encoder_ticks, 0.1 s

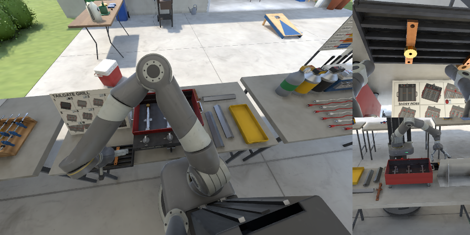R joints -16 49 72 120 -106 85 22, 318 436 102, 43 2 -90, 10 99 6, 119, tips 0 -74 176, 30 119 162, 0 68 178, -30 120 161. Torso joints 655. Base. Head -15 55. Camera 9 138 774, 55 -15 -82, -26 -97 0
1871,2605,2863,3418,837,3013,2297,119,0,-74,176,30,119,162,0,68,178,-30,120,161,655,0,0,2048,1877,2674

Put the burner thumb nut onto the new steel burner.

1865,2613,2851,3421,827,3005,2308,103,0,-68,176,30,124,157,0,55,178,-30,125,157,655,0,0,2048,1875,2673
